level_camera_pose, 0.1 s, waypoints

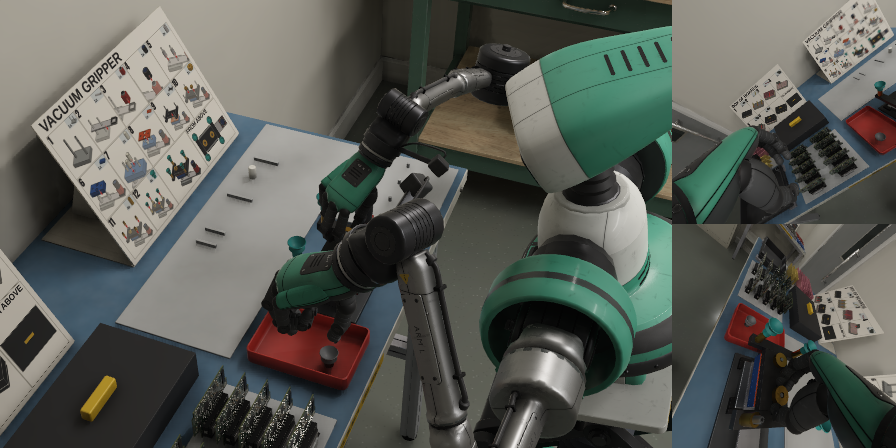R 23 1059 1177, -11 99 12, -71 1 -71, 24, tips 15 28 124, 24 67 126, 6 67 125, -10 40 65, -21 39 58. L -22 819 747, 0 100 0, 93 0 -37, 34, tips 15 -23 124, 24 -71 125, 7 -71 125, -10 -40 66, -21 -39 60. Base. Camera 1169, 0 66 75, 100 0 0
R506765544489599512429501429024t500500500i500500500m500500500r500500500l500500500 L495705437500600500593500463034t500500500i500500500m500500500r500500500l500500500 B500500500

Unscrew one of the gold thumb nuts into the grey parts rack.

R506765544489599513427501431018t499502500i500497500m500498500r500500502l500500501 L495705437500600500593500463033r499500500
